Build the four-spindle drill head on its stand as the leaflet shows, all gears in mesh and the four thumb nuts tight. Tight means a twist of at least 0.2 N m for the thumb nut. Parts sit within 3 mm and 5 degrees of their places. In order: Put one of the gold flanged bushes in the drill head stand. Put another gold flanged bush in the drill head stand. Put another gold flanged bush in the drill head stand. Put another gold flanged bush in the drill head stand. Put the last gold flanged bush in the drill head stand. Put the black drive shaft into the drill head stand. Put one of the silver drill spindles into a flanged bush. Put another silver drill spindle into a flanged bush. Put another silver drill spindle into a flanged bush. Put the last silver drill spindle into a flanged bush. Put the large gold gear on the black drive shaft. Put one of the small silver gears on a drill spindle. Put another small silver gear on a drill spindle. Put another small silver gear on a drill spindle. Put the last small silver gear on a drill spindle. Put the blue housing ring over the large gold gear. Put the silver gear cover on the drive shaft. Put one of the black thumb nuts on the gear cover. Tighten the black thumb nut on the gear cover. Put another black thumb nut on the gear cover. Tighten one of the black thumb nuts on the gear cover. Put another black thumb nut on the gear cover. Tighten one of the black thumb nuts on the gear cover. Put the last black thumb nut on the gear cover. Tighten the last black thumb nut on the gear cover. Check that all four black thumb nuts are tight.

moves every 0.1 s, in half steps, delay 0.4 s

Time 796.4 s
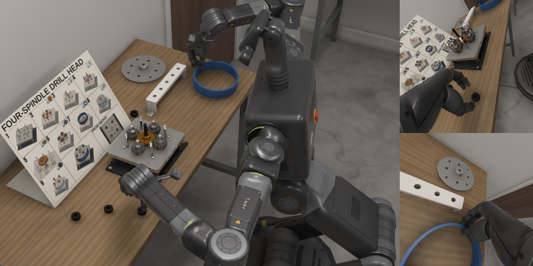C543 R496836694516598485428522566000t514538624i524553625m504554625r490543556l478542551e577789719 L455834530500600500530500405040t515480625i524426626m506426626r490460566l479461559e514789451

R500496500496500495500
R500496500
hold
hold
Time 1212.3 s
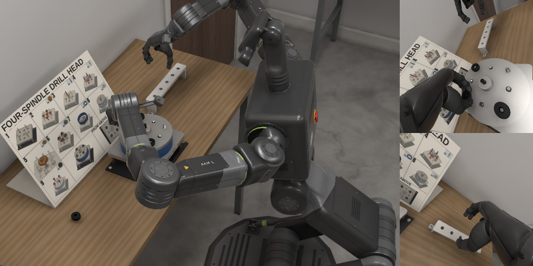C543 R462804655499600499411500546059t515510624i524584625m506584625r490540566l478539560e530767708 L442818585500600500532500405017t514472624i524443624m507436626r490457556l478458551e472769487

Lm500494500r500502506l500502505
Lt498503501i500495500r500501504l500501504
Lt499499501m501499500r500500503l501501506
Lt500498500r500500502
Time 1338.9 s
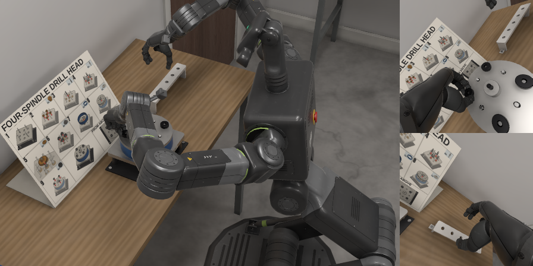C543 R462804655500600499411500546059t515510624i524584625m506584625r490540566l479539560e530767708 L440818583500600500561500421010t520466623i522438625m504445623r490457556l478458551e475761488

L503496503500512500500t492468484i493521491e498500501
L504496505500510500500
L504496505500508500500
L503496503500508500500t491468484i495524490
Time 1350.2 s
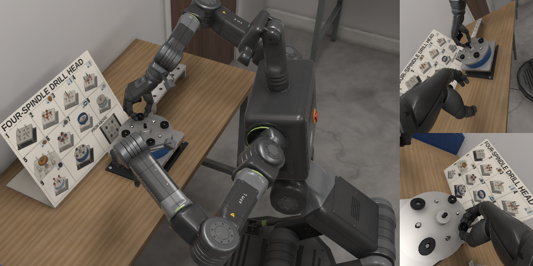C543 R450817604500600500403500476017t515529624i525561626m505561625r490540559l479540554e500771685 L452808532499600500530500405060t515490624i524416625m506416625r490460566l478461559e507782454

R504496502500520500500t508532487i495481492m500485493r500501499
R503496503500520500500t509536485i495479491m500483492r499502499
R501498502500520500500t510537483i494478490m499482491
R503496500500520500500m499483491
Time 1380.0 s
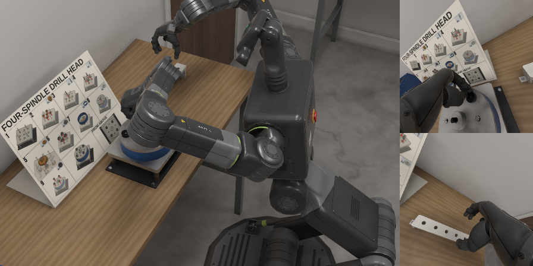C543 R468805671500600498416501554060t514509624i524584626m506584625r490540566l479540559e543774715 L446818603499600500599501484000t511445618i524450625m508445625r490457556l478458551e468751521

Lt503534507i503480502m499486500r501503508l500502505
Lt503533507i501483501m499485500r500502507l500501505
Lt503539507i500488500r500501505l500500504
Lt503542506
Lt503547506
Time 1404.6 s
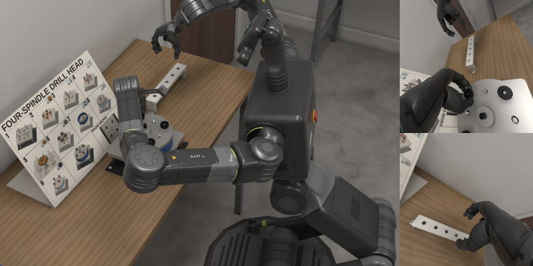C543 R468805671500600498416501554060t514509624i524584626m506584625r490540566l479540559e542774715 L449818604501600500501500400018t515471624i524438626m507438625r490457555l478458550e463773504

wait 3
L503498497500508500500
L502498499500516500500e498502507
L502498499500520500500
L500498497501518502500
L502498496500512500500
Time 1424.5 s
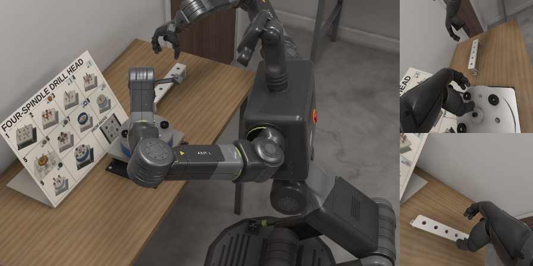C543 R468805671500600498416501554060t514509624i524584626m506584625r490540566l479540559e542774715 L458807600500600500516500401037t515479624i524428626m506427625r490460566l479461560e469762498

L515522493499494498500
L509514495500496500500
L505506496
hold
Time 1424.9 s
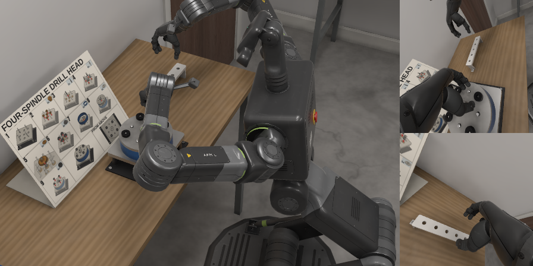C543 R468805671500600498416501554060t514509624i524584626m506584625r490540566l479540559e542774715 L467809595499600500530500405037t515479624i524428626m506427625r490460566l479461560e473759492

hold
hold
hold
hold
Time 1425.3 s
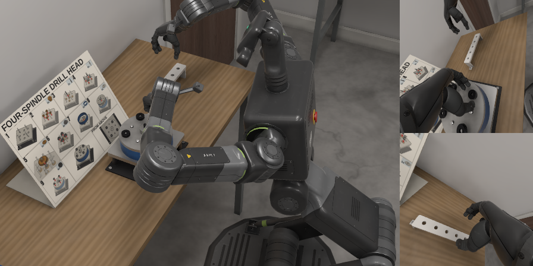C543 R468805671500600498416501554060t514509624i524584626m506584625r490540566l479540559e542774715 L469813594500600499533500406037t515479624i524428626m506427625r490460566l479461560e473759492

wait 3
L503502500
L504506502
L504508502
L503510500
L504512499
L503512497
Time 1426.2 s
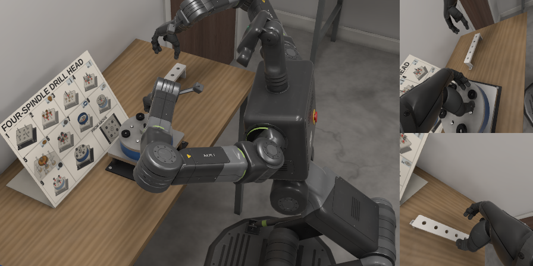C543 R468805671500600498416501554060t514509624i524584626m506584625r490540566l479540559e542774715 L469813594500600499533500406037t515479624i524428626m506427625r490460566l479461560e473760492

L502510499
L502506499
L502502499
hold
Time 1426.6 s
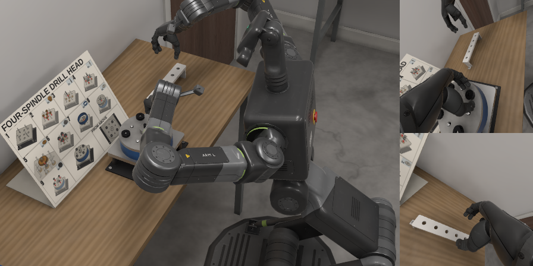C543 R468805671500600498416501554060t514509624i524584626m506584625r490540566l479540559e542774715 L469816594500600499533499406037t515479624i524428626m506427625r490460566l479461560e473760493

hold
hold
hold
hold
hold
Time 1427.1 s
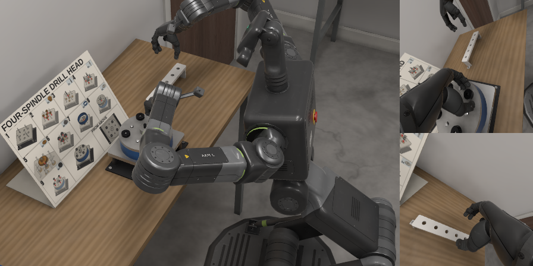C543 R468805671500600498416501554060t514509624i524584626m506584625r490540566l479540559e542774715 L469817594500600499533500406037t515479624i524428626m506427625r490460566l479461560e472761493

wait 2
Lt500496500i500506499m500504500
hold
Lt500496500i500506500m500504500
Lt500496500i500504500m500504500
Lt500496500i500504500m500504500
Lt500496500i500505500m500504500
Lt500501500i500505500m500504500
Li500499500m500504500
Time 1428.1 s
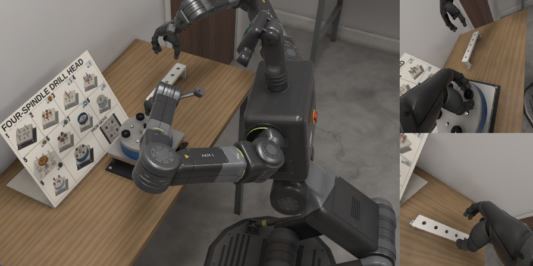C543 R468805671500600498416501554060t514509624i524584626m506584625r490540566l479540559e542774715 L469817594500600499533500406028t515475624i524434625m506431625r490460566l479461560e472761493

Lm500505500
Lt501493499i499505499m500502499
Lt502480495i498512497m500507496r500500497l500500498
Lt502479494i498512497m500508496
Lt502479493i498512496m500509496r500500497l501500497
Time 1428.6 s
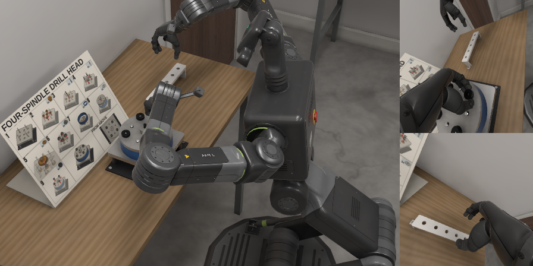C543 R468805671500600498416501554060t514509624i524584626m506584625r490540566l479540559e542774715 L469817595500600499533500406023t515475624i524436626m506437625r490460566l479461560e472761493

Lt503476491i498514495m500511495r500500497l501500497
Lt503474491i498515495m499512495r500500497
L503498497500502500500r500500497l500500498
L502498499500510500500r500500497l500500498
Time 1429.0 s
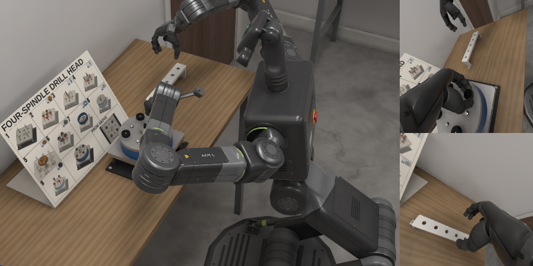C543 R468805671500600498416501554060t514509624i524584626m506584625r490540566l479540559e542774715 L469817594500600499533500406019t515471624i524438626m506438625r490460563l479461558e472761493

L502498499500516500500l500500498
L502498499500520500500r500499497l500499498
L502498499500516500500e499504498
Lt502471488i496516493m500512494l500499498
Lt502467486i496518493m500513494r499499499
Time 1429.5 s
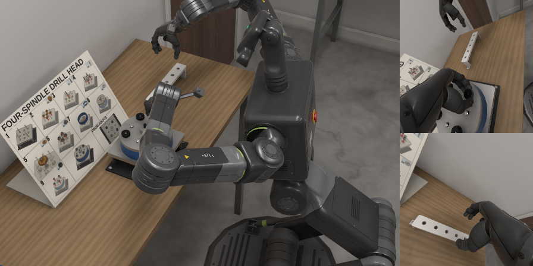C543 R468805671500600498416501554060t514509624i524584626m506584625r490540566l479540559e542774715 L469817594500600499530499405018t515471624i525439626m505438625r490460560l479461555e472762493

Lt502464483i496520491m500515492l500499499
Lm500515493r499499499
Lr500498499
hold
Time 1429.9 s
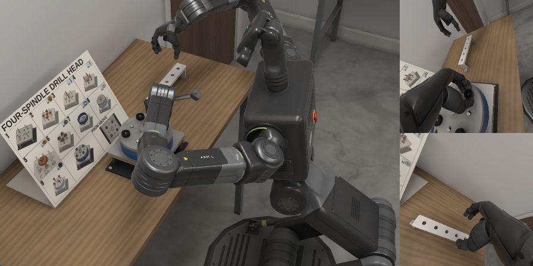C543 R468805671500600498416501554060t514509624i524584626m506584625r490540566l479540559e542774715 L469817594500600499520499402018t517471624i525439626m505439624r491459557l479460552e472763492

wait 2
L502498499500502500500
L502498499500504500500
L502498499500510500500
L502498499500518500500
L502498499500520500500
L503498500500516500500
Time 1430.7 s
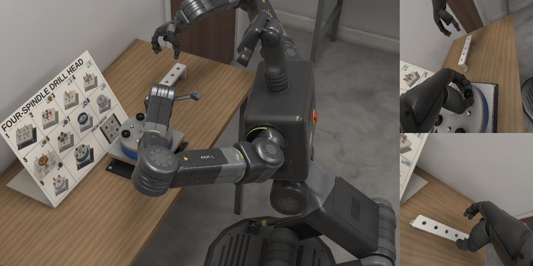C543 R468805671500600498416501554060t514509624i524584626m506584625r490540566l479540559e542774715 L469817594500600499520499402017t517470624i526439625m505439624r490457556l478459551e472763492

L503498500500510500500t499465484i494521491
hold
hold
hold
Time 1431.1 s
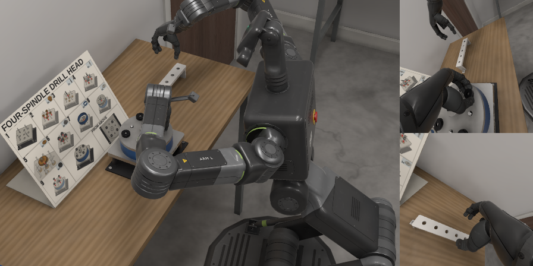C543 R468805671500600498416501554060t514509624i524584626m506584625r490540566l479540559e542774715 L469817594500600499510499401016t518470624i526439625m505439624r490457556l478459551e471765492

L502498499
Lt498465484m501513494
hold
hold
Lt497465484
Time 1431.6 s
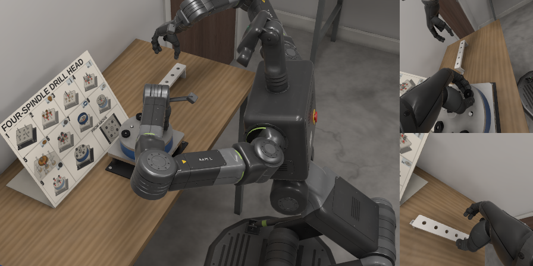C543 R468805671500600498416501554060t514509624i524584626m506584625r490540566l479540559e542774715 L469817594500600499506499400017t518470624i522438625m505439624r490457556l478459551e470766492

L502498499501504502500
L502498499500510500500
L502498499500516500500
L502498499500520500500t496465484
L502498499500518500500
hold
L502498499500504500500t494465484
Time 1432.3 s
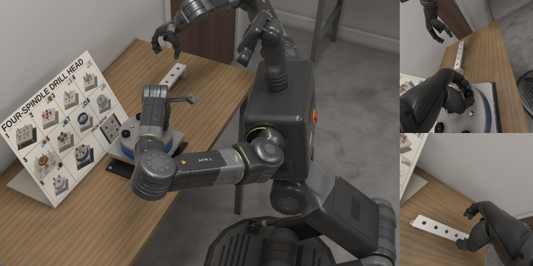C543 R468805671500600498416501554060t514509624i524584626m506584625r490540566l479540559e542774715 L469817594500600499502499400017t518471624i522438625m505439625r490457556l478459551e470767492

hold
hold
hold
hold
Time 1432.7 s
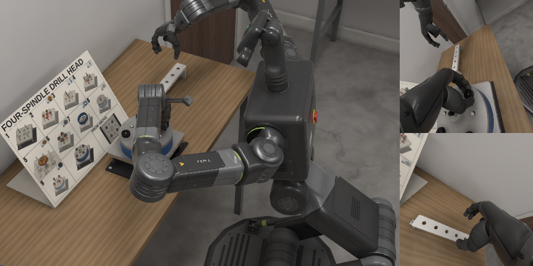C543 R468805671500600498416501554060t514509624i524584626m506584625r490540566l479540559e542774715 L469817594500600500493500400017t518470624i522438625m505439625r490457556l478459551e469769493

hold
Lt493465484
hold
L502498499500504500500
L500498497500510500500e498502501
L500498497500518500500e495506504
L502498499500520500500e494510505
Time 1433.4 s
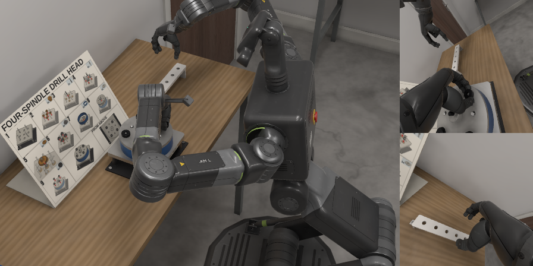C543 R468805671500600498416501554060t514509624i524584626m506584625r490540566l479540559e542774715 L469817594500600500493500400017t517471624i522438625m505439625r490457556l478459551e469769493

L502498499500520500500e492512507
Lt493465483
hold
hold
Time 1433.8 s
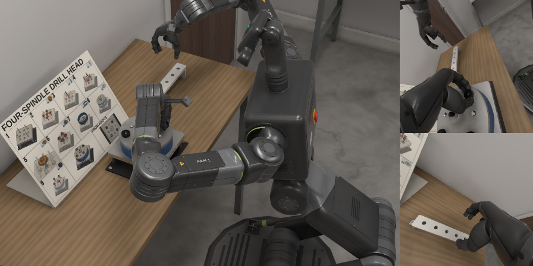C543 R468805671500600498416501554060t514509624i524584626m506584625r490540566l479540559e542774715 L470817594500600500487500401018t516471624i522438625m505439625r490457556l478459551e469769493

hold
hold
Lt492465483m500513494
hold
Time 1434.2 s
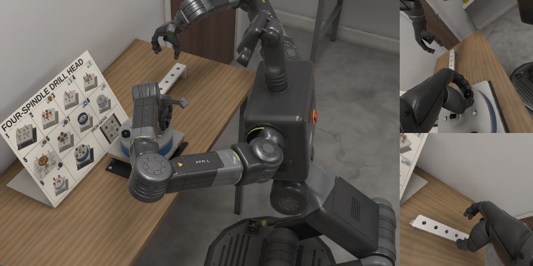C543 R468805671500600498416501554060t514509624i524584626m506584625r490540566l479540559e542774715 L470817594500600500479500402018t516471624i522438625m505439625r490457556l478459551e468771494

hold
hold
Lt498474490i499517494m500510496
Lt497491498i500506499m500504499
Lt500501500i500499500m500499500
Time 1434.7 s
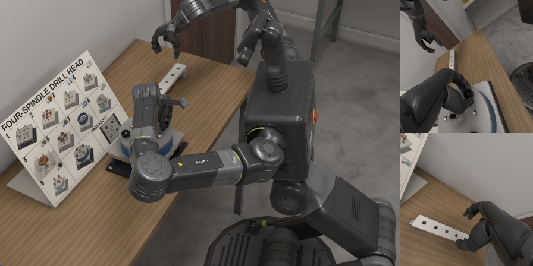C543 R468805671500600498416501554060t514509624i524584626m506584625r490540566l479540559e542774715 L470817594500600500479500402018t515471624i522438625m505439625r490457556l478459551e468771494

Li499499500
Lt499501500i499498500m500498500
Lt499502500i499498500m500497500
Lt499505500i499495500m500494500r500501501l500501501
Lt499508500i500492500m501490500r500500503l500501504
Lt500505500i501494499m501493500r500502506l500501503
